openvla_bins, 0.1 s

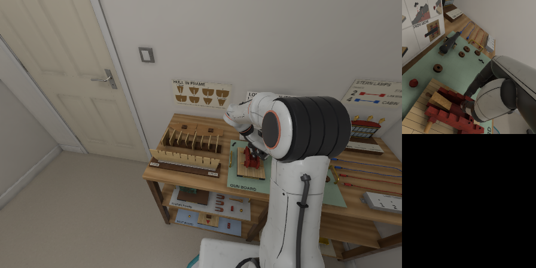R 292 110 837, 5 72 69, 97 12 -20, 0, tips 21 55 176, 23 81 178, 9 64 89, -14 61 80, -31 60 72. Base. Camera 1538, 0 -72 -70

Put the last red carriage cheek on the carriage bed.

128 128 128 128 128 128 0 128 128 128 128 129 128 128 128 128 128 128 128 128 128 128 128 128 128
